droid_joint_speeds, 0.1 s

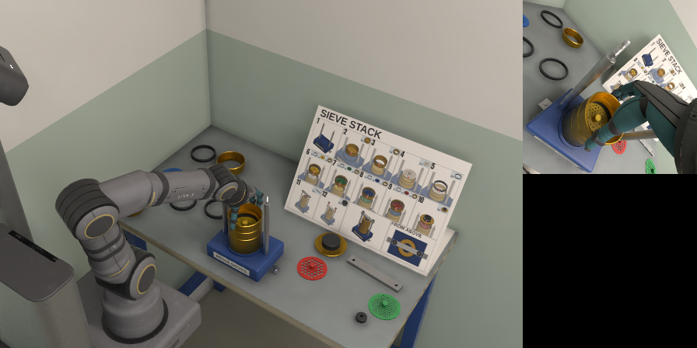R joints -7 -24 -26 139 4 28 -23, 375 -81 143, 0 0 -100, 100 -1 0, 80, tips 13 -9 104, 18 83 105, 3 83 105. Torso joints 426. Base. Camera -506 -713 1207, 63 42 -65, 56 -83 1

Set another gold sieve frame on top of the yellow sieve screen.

[0.00, 0.01, -0.01, 0.00, 0.01, -0.01, -0.01, 0.08, 0.000, -0.256, -0.035, 0.012, 0.167, -0.011, 0.000, 0.104, 0.000, -0.001, 0.000, 0.000, 0.00]
